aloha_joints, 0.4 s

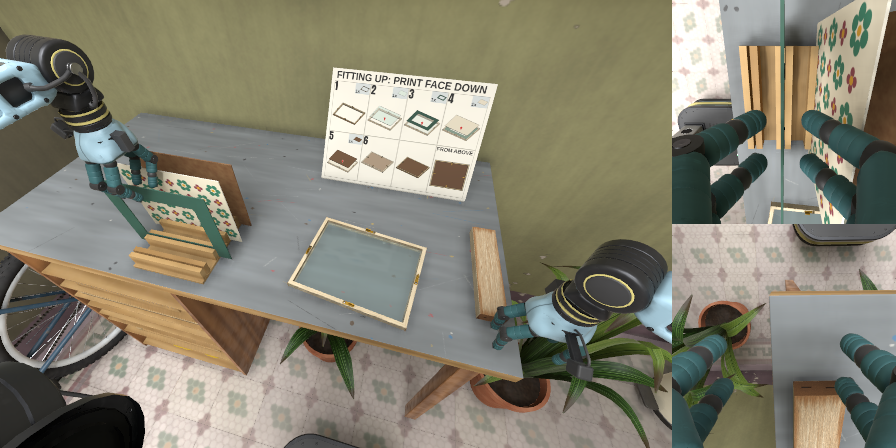R joints 57 70 -72 123 74 -85 -38, 386 -261 915, 0 0 -100, 0 100 0, 80, tips 19 -48 131, 19 48 131, -19 48 131, -19 -48 131. L joints 129 79 -125 87 -83 94 5, 444 501 1059, 0 0 -100, 100 -1 0, 24, tips 19 20 131, 19 -20 131, -19 -21 131, -19 20 131. Torso joints 736. Base. Head 14 49. Camera 129 20 1434, 64 16 -75, 25 -97 0
[2.249, 1.382, -2.184, 1.510, -1.452, 1.636, 0.088, 0.21, 0.019, 0.020, 0.131, 0.019, -0.020, 0.131, -0.019, -0.021, 0.131, -0.019, 0.020, 0.131, 1.003, 1.217, -1.249, 2.146, 1.293, -1.492, -0.657, 0.71, 0.019, -0.048, 0.131, 0.019, 0.048, 0.131, -0.019, 0.048, 0.131, -0.019, -0.048, 0.131, 0.736, 0.000, 0.000, 0.000, 0.249, 0.849]

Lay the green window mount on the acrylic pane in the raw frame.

[2.241, 1.390, -2.185, 1.521, -1.458, 1.623, 0.093, 0.04, 0.019, 0.009, 0.130, 0.019, -0.009, 0.130, -0.019, -0.009, 0.130, -0.019, 0.010, 0.130, 1.003, 1.217, -1.249, 2.146, 1.293, -1.492, -0.657, 0.71, 0.019, -0.048, 0.131, 0.019, 0.048, 0.131, -0.019, 0.048, 0.131, -0.019, -0.048, 0.131, 0.736, 0.000, 0.000, 0.000, 0.248, 0.849]
